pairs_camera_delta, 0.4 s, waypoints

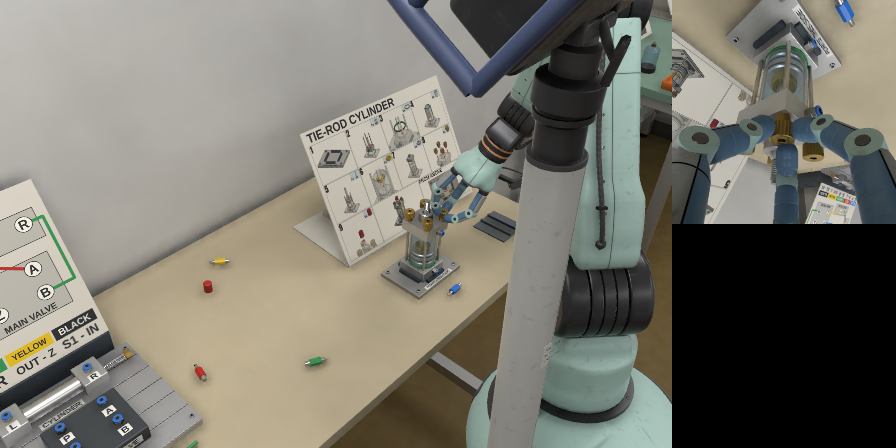R 216 -26 1273, -47 69 54, -36 41 -84, 15, tips 0 -17 147, 12 8 146, -12 10 145. Base. Camera 916, 0 -79 -61

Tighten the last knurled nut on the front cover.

position x=+2 y=-3 z=+0 rotation rx=+12.2 ry=-18.3 rz=-14.3 grip=+6 thumb thumb_x=+0 thumb_y=-4 thumb_z=+0 index index_x=+3 index_y=+2 index_z=+0 middle middle_x=-3 middle_y=+2 middle_z=+0 | base forward=+0 left=+0 turn_left=+0.0
